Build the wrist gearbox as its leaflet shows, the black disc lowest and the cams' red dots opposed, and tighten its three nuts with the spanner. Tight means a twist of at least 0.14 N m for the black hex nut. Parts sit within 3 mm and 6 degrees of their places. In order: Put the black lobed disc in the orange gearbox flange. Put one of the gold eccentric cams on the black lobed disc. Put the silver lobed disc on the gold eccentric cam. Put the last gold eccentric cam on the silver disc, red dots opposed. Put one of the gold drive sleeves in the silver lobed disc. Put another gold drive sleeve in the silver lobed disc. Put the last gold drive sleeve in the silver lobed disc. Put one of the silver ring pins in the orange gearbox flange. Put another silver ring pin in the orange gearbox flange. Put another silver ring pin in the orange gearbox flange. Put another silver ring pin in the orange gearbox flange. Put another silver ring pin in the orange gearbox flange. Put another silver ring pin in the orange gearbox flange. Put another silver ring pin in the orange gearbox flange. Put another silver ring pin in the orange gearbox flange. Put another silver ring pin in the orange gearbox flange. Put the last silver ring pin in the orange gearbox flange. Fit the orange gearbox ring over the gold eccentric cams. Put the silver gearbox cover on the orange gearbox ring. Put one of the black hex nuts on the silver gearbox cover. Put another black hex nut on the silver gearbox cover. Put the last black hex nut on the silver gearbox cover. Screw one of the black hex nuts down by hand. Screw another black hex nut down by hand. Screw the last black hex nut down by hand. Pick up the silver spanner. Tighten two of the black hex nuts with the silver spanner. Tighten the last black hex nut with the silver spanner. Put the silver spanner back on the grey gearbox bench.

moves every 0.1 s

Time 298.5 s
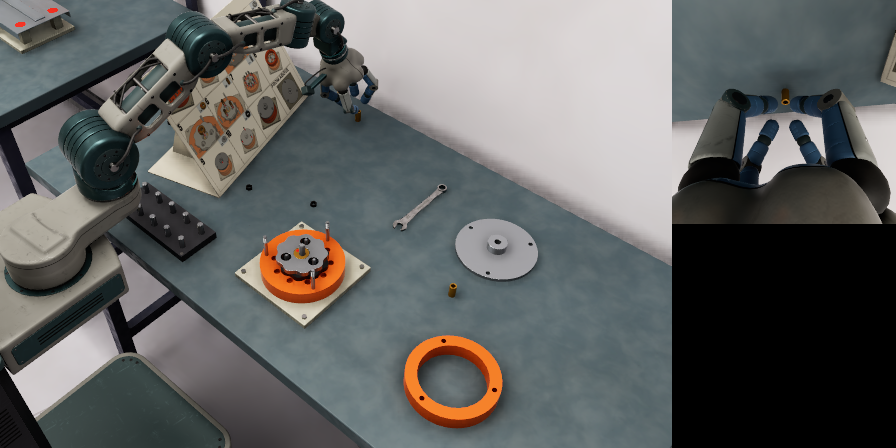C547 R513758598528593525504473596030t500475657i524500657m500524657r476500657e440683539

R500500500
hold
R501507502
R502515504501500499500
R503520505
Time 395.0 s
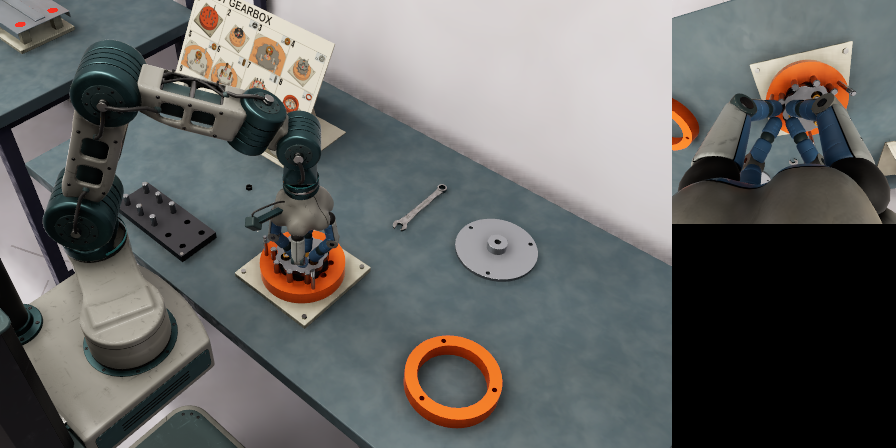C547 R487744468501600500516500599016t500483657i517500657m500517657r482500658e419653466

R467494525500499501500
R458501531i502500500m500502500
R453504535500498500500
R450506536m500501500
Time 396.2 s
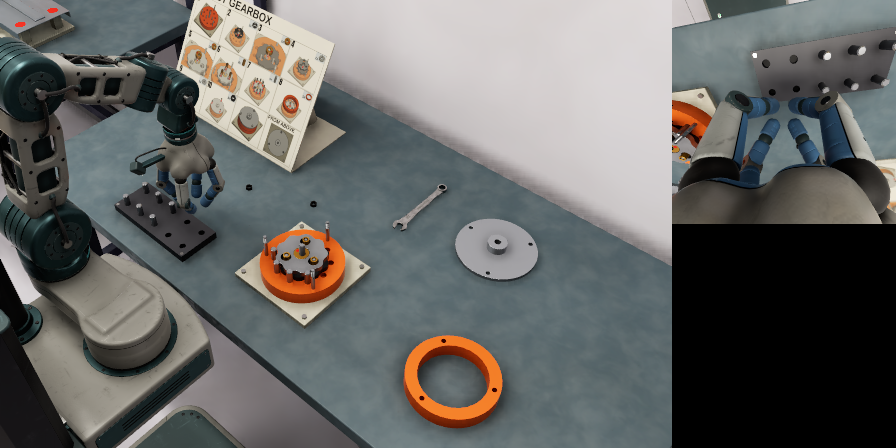C547 R429753511500600499510501600024t500479657i522500658m500521657r478500658e390650464

R466509526
R475506518500499500500e496505507
R486503511e496505503
R495502504
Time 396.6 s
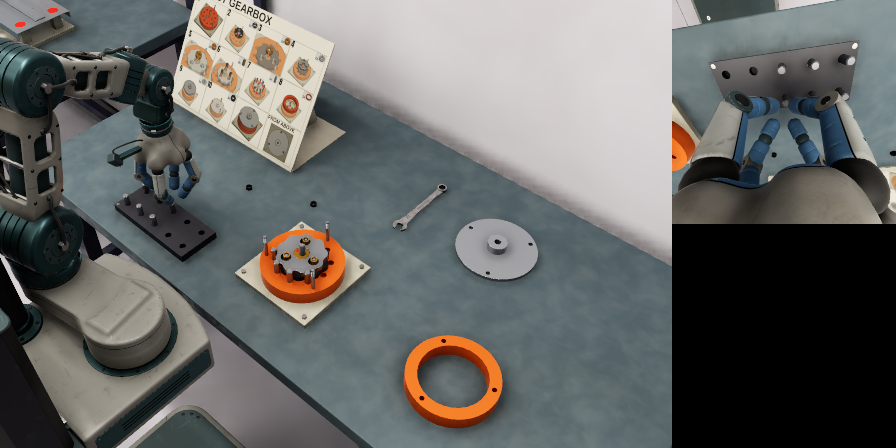C547 R418756520500600499508501600024t500479657i522500658m500521657r478500658e388652467

hold
hold
hold
R499505498
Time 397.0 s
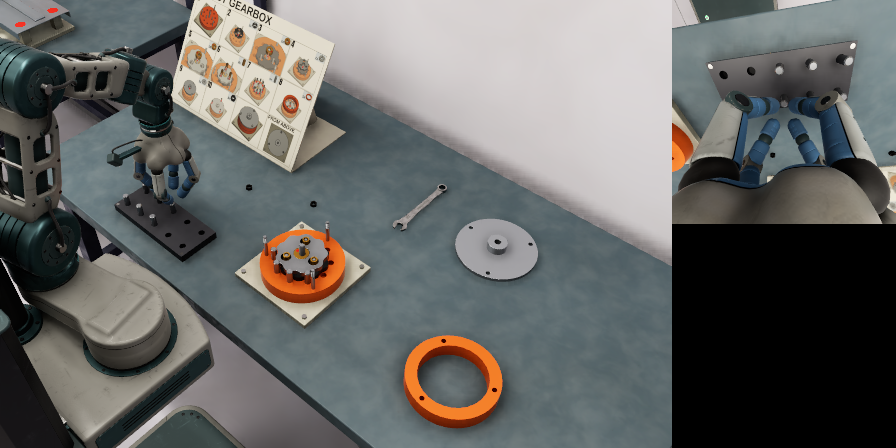C547 R418757520500600499508500600024t500479657i522500658m500521657r478500658e388652467

R498510497
R498513498501500500500
R499512499
R499512499
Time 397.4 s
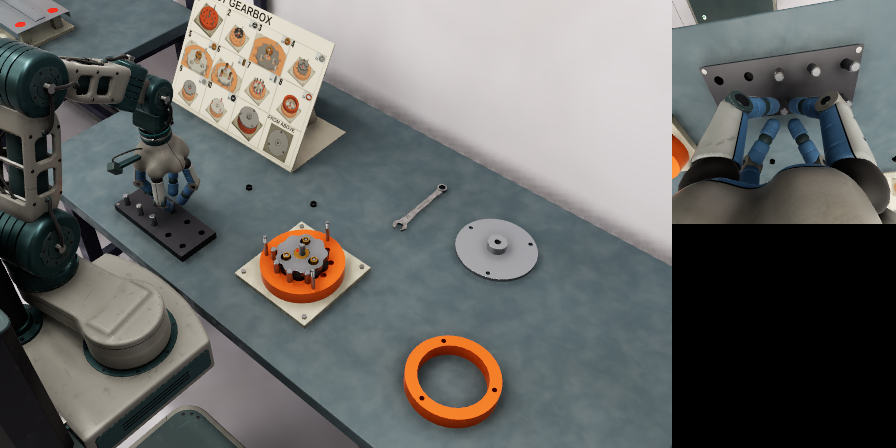C547 R417761519500600500508500600024t500479657i522500658m500521657r478500658e389653469

R500510500t500505500i495500500m500495500r506500500
R500506500
Rt500505500i495500500m500495500r506500500
Rt500505500i494500500m500495500r506500500
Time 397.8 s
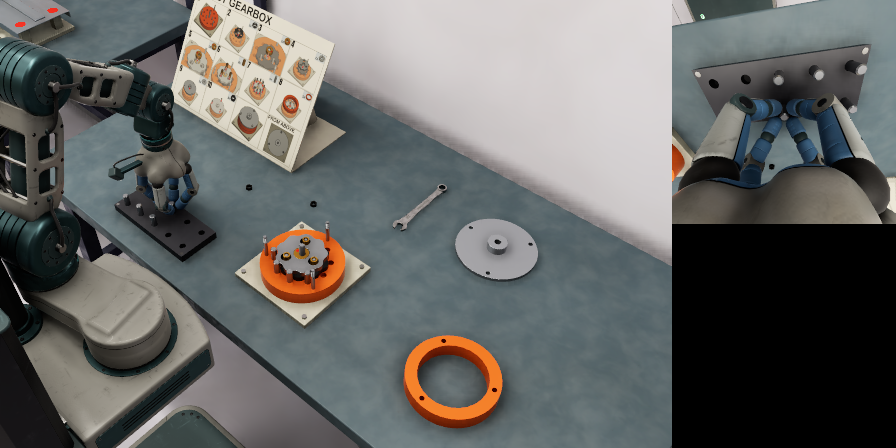C547 R417764519500600500508500600015t500483657i517500658m500517658r483500658e390653470

Rt500505500i494500500m500495500r506500500
Rt500505500i494500500m500495500r506500500
Rt500501499i497500498m500498498r503500498
Rt500504498i493500496m500493496r508500496
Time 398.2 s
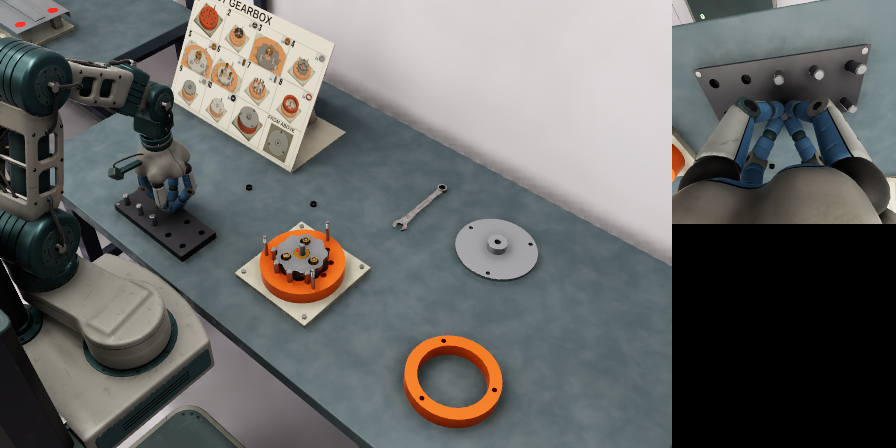C547 R417764519500600500508500600009t500487658i514500659m500514658r487500659e390653470

R500501500t500507496i488500493m500489494r512500493
Rt500508496i487500493m500488494r513500493
Rm500488494
Rt500507496
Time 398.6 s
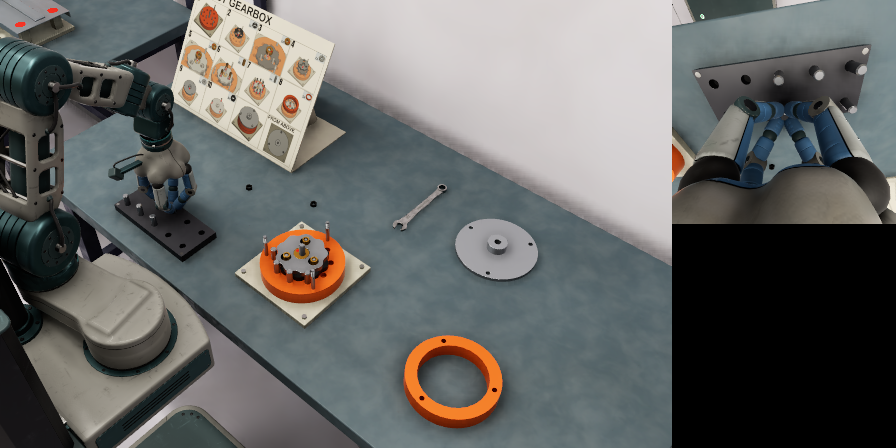C547 R417764519500600500508500600007t500487657i513500658m500513657r487500658e390653470

hold
hold
R500498500
R500490500
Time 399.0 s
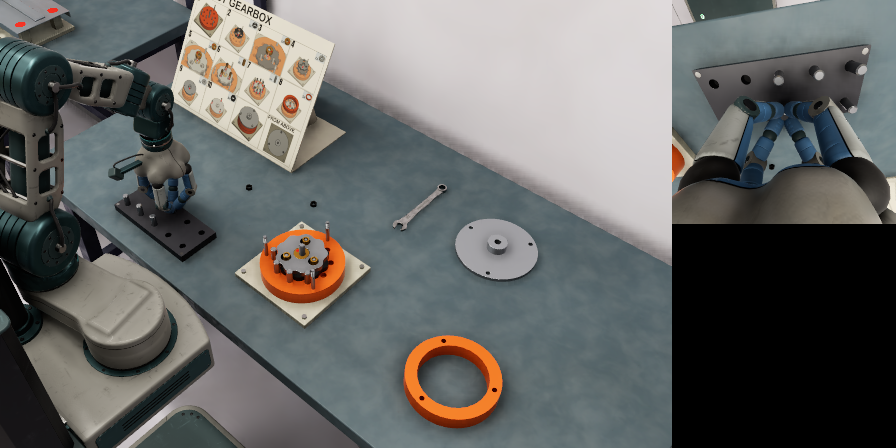C547 R417764519500600500508500600007t500487657i513500657m500513657r487500658e390653470

R501482499
R504475497
R510473495
R522478488500499500500
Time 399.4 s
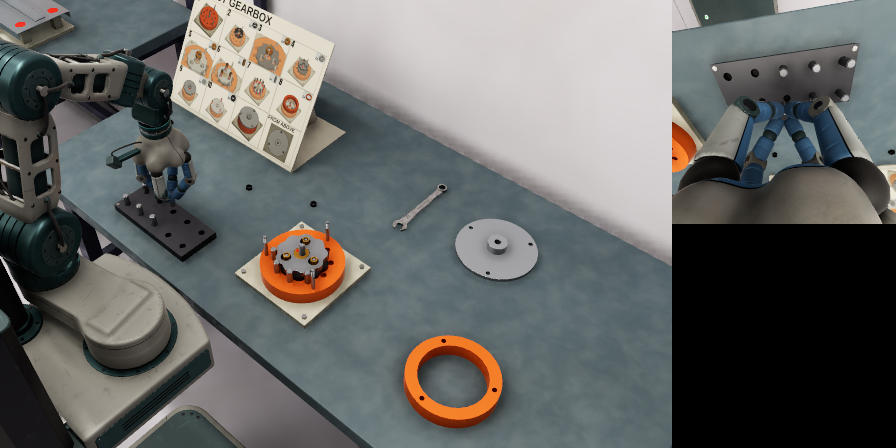C547 R418756518500600501508499600007t500487657i513500657m500513657r487500658e388651465

R534484480499498501500
R544486473499498501500
R550485471500498500500
R551484469500497499500
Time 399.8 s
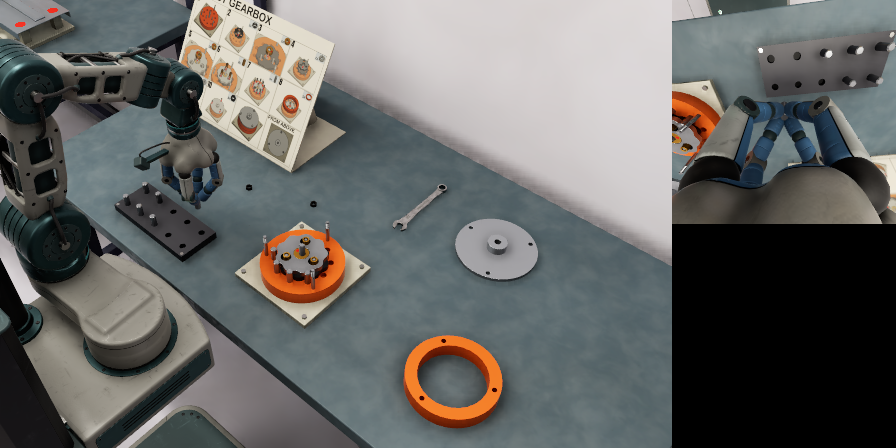C547 R436748508500600501505499600007t500487657i513500657m500513657r487500658e390650462

R552484469
R552484469499498500500
R552485469499498500500
R552488469499497500500e528503507
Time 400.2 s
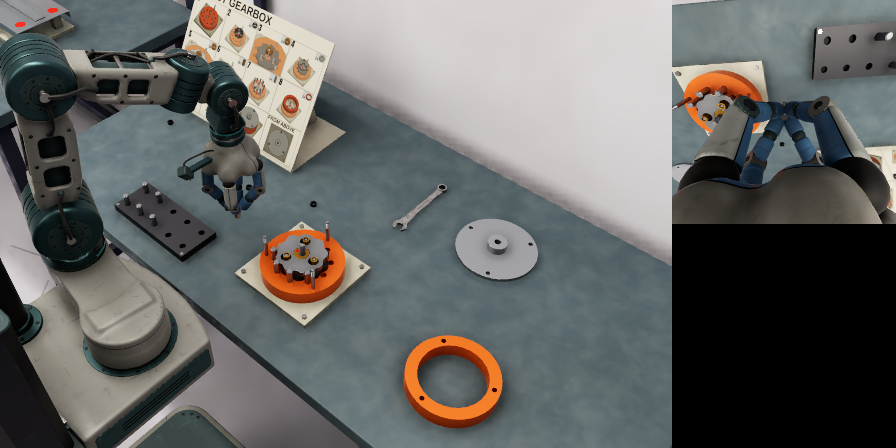C547 R458741494500600500502500600007t500487657i513500657m500513657r487500658e397650465

R553492468
R553498467500498499500
R553502469500498499500
R550504470500497499500
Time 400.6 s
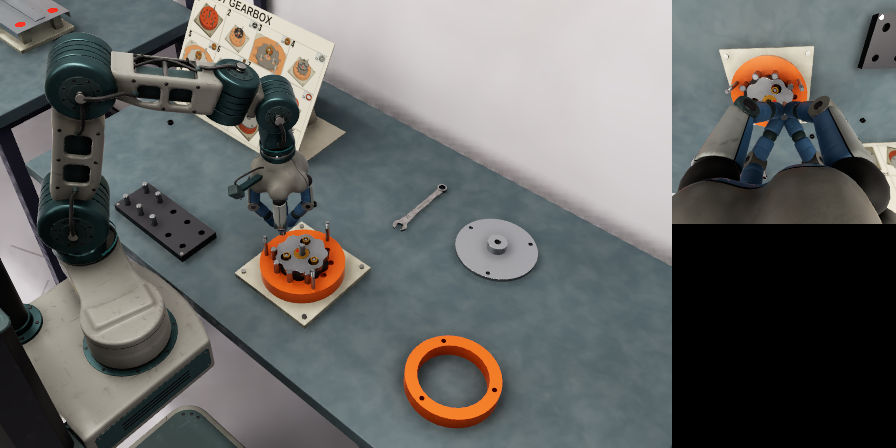C547 R477739482500600501499499600007t500487657i513500657m500513657r487500658e413652468

R546506472
R535512479499499499500
R523518487499499499500
R511521494
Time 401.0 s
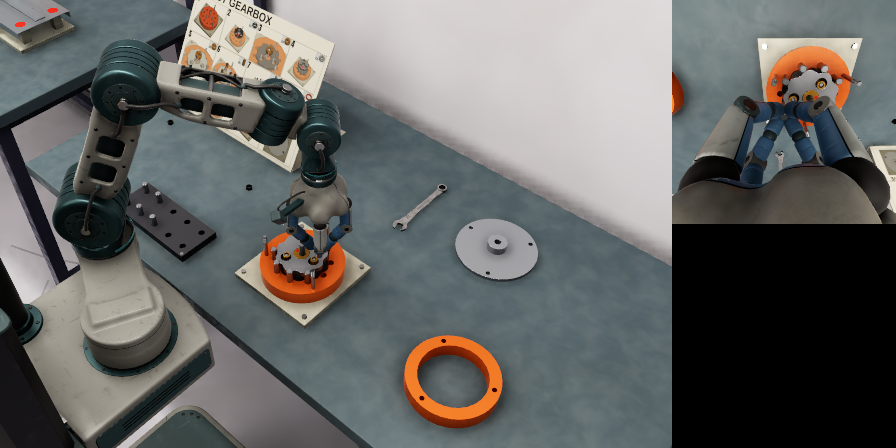C547 R495744471499600500495500600007t500487657i513500657m500513657r487500658e428655469

R504520498
R500512500500500500500t500506497m500489494r513500492
hold
hold
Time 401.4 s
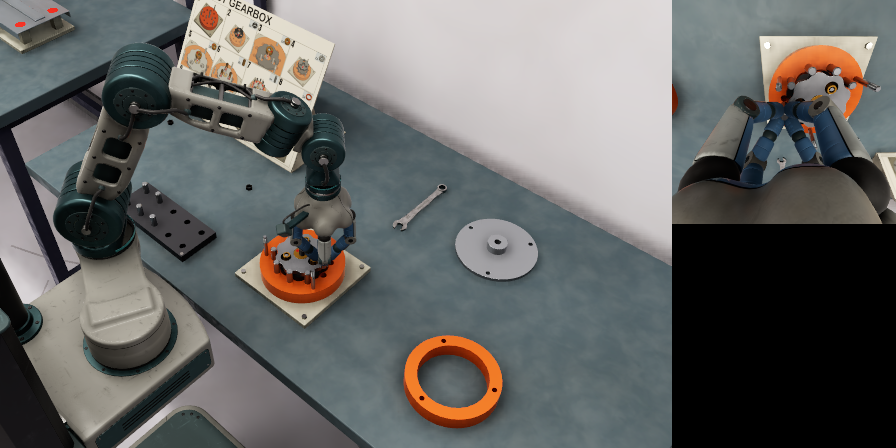C547 R496750471499600500495500600007t500487657i513500657m500513657r488500657e430656469

hold
hold
R500501500
R500504500
R500506499
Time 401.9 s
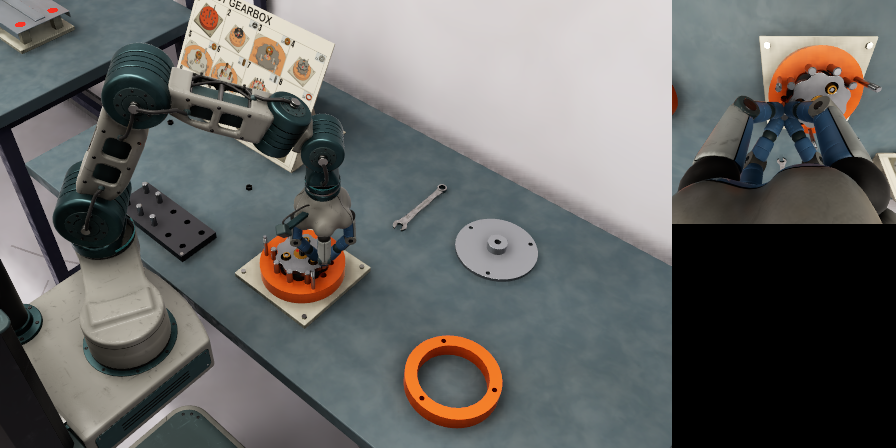C547 R496750471500600500495500600007t500487657i513500657m500513657r488500657e430656469

R500506499
R500505500
R500505500
R500506500
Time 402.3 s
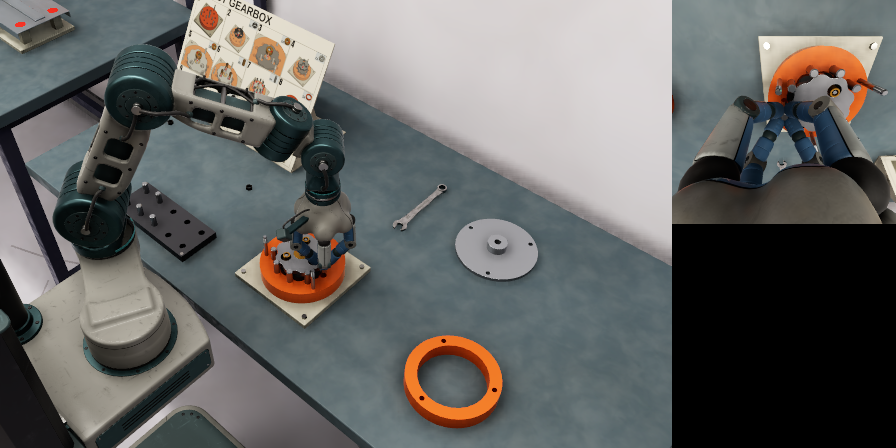C547 R496752470500600500495500600007t500487657i513500657m500513657r488500657e431657468

R500506500
R500506500
R500505500
R500505500
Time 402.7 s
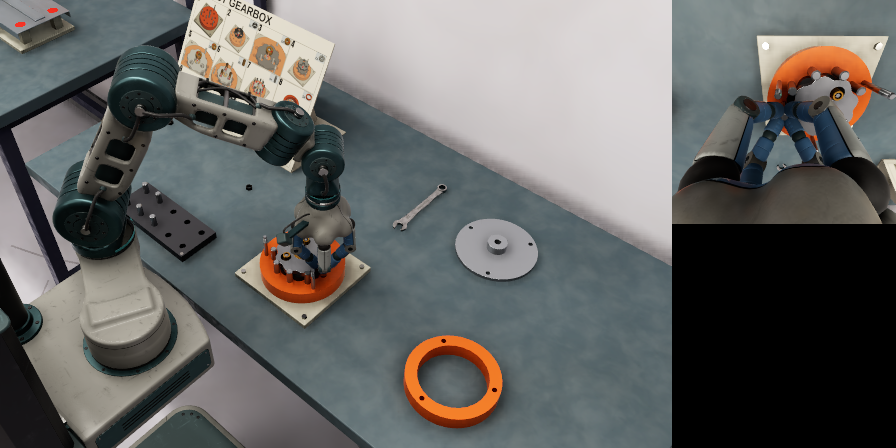C547 R496755470500600500495500600007t500487657i513500657m500513657r488500657e432657469

R500505500
R500504500
hold
R500500500
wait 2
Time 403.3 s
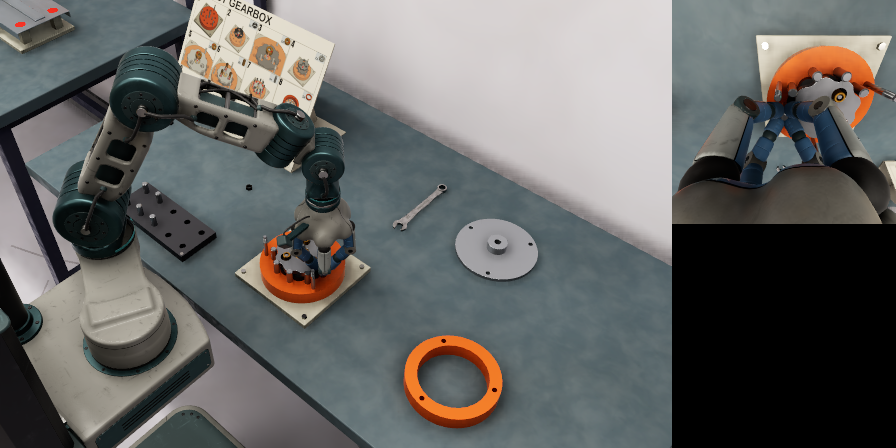C547 R496757471500600500495500600008t500487657i513500657m500513657r487500657e433658469

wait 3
Rt500504498i492500496m500493497r508500496
Rt500501499i498500499m500498499r502500499
Rt500498500i502500500m500502500r498500500
Rt500496500i504500500m500504500r497500500
Rr497500500
hold
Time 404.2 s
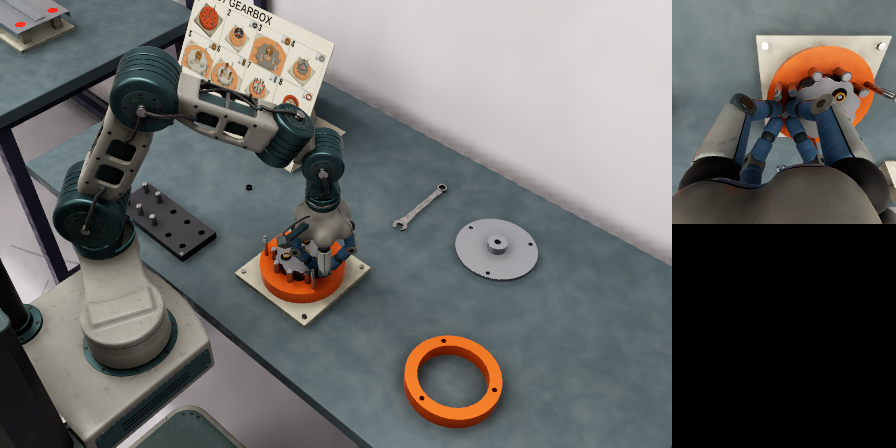C547 R496757471500600500495500600015t500483657i516500657m500517657r484500658e433658469

R500497500r499500500
R500487500
R499477501t500496500i504500500m500504500r495500500
R496469502i504500500
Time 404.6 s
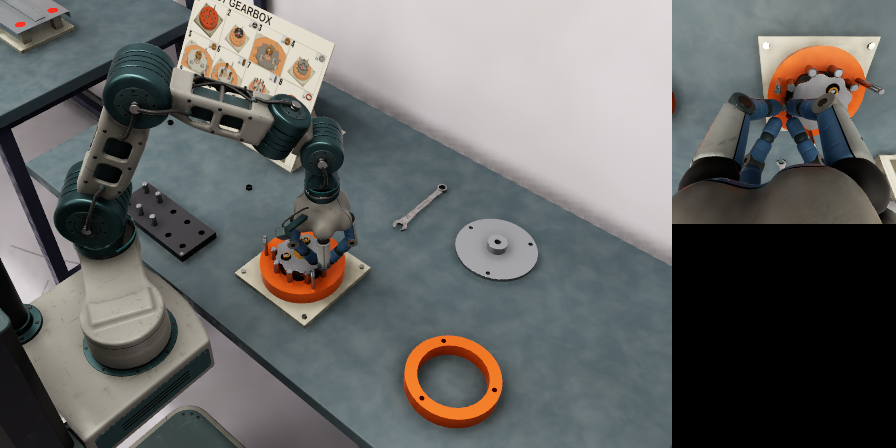C547 R496750471500600500495500600019t500481657i519500657m500519657r482500658e430656469

R489469505
R476480511
R462492518
R450500523
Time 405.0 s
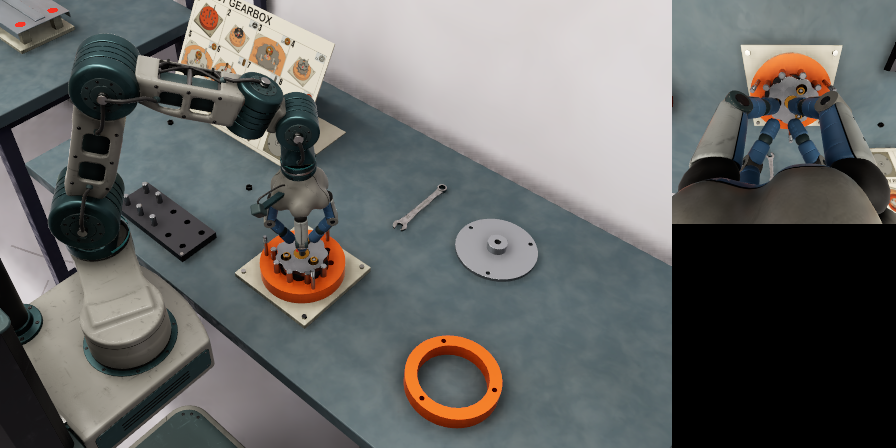C547 R486743475500600500495500600023t500479657i521500657m500521657r479500658e419652469

R443504525
R441506526
R441507527
R441508527
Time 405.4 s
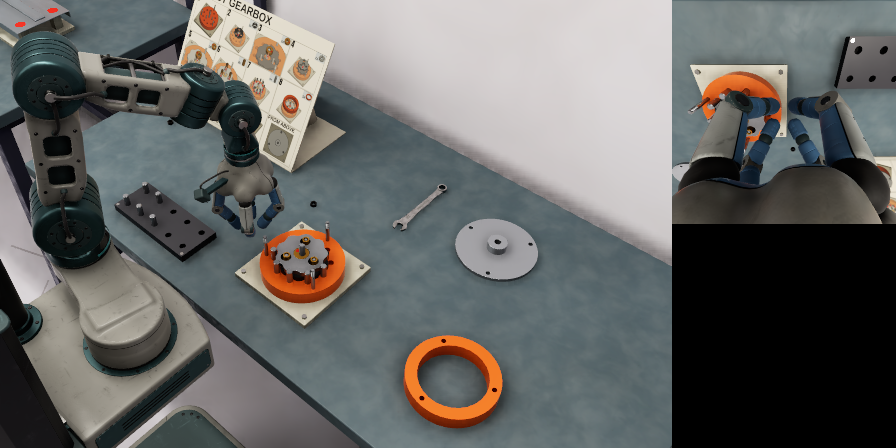C547 R459746488500600500495500600024t500479657i521500657m500521657r479500658e400650466

R442510527
R442512526
R442513526
R442513527
